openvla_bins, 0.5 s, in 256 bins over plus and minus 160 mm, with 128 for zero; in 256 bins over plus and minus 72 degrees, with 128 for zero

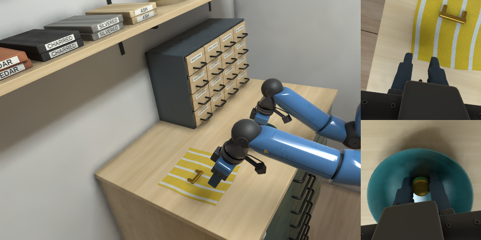R 310 63 1160, -8 78 62, 44 -53 73, 29. L 110 183 884, -26 66 70, 53 -52 68, 28. Camera 1633, -15 -84 -52

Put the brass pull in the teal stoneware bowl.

128 125 126 128 128 129 106 128 128 128 128 128 128 76
